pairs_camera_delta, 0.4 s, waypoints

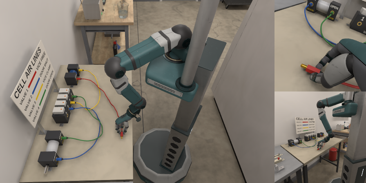R -97 260 1213, 0 90 43, -100 -1 1, 3, tips 17 35 124, 15 61 125, 6 44 64. Base. Camera 1107, 1 -66 -75

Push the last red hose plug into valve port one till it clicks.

position x=-25 y=-44 z=-31 rotation rx=-3.6 ry=+9.5 rz=+4.4 grip=-3 thumb thumb_x=+1 thumb_y=+11 thumb_z=-4 index index_x=+1 index_y=-11 index_z=-4 middle middle_x=+0 middle_y=+1 middle_z=-1 | base forward=+0 left=+0 turn_left=+0.0
